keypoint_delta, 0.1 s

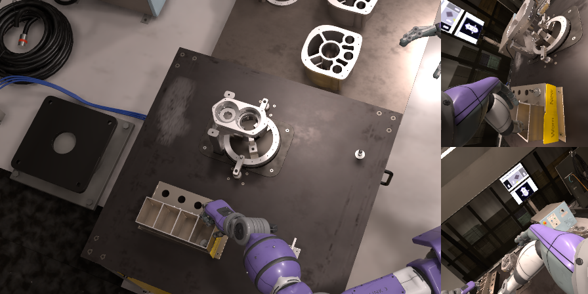R 336 1375 760, -79 27 -55, -59 -7 81, 96, tips 15 -12 123, 21 106 124, 4 106 125, -13 107 122. L -213 1619 411, -44 87 -20, 42 1 -91, 34, tips 15 -22 125, 24 -71 125, 6 -71 126, -10 -40 65. Camera 1774, -11 92 37, 99 12 0

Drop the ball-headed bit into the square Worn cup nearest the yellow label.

R500500500500501500500501500 L549502521494501504502502517t500500500i500499500m500499500r500500500
